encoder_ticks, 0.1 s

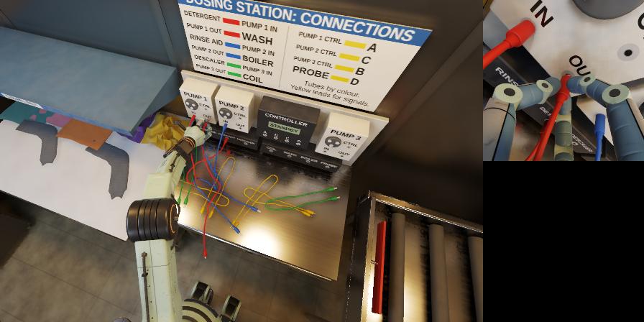R joints -27 39 84 54 -31 22, 733 275 1082, 94 4 -34, 18 -91 38, 9, tips 0 -12 145, 11 6 146, -11 6 146. Torso joints 280. Base. Camera 199 -141 1909, 44 20 -88, 38 -93 -2
1737,2494,3001,2660,1696,2297,9,0,-12,145,11,6,146,-11,6,146,280,0,0,2048

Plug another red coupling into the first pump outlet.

1740,2507,2977,2675,1708,2278,32,0,17,126,-25,-15,113,23,-13,113,280,0,0,2048
